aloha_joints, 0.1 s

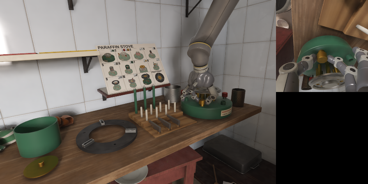R joints -14 32 3 114 -55 34 14, 612 71 99, 29 -26 -92, 82 56 10, 26, tips 0 -25 175, 30 95 177, 0 24 178, -30 95 176. Torso joints 805. Base. Camera -77 487 355, 96 -12 -25, -14 -99 -6
[-0.246, 0.561, 0.054, 1.986, -0.957, 0.600, 0.245, 0.17, 0.000, -0.025, 0.175, 0.030, 0.095, 0.177, 0.000, 0.024, 0.178, -0.030, 0.095, 0.176, 0.805, 0.000, 0.000, 0.000]

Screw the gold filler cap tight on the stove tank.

[-0.248, 0.560, 0.054, 1.988, -0.957, 0.599, 0.249, 0.07, 0.000, -0.018, 0.173, 0.030, 0.095, 0.176, 0.000, 0.011, 0.174, -0.030, 0.094, 0.176, 0.805, 0.000, 0.000, 0.000]
